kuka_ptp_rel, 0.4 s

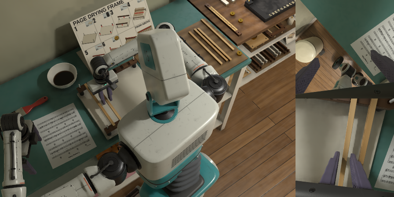R joints 96 10 -103 86 -83 79 -98, 453 1 77, 0 0 -100, 13 99 0, 26. L joints 92 83 -71 115 99 -108 84, 353 405 213, 0 0 -100, 77 -64 0, 128. Torso joints 342. Base. Camera -356 416 1438, 42 -35 -84, -66 -75 -2

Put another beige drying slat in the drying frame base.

R: PTP_REL {A1 1.12, A2 0.33, A3 0.88, A4 0.43, A5 0.93, A6 1.14, A7 0.02}
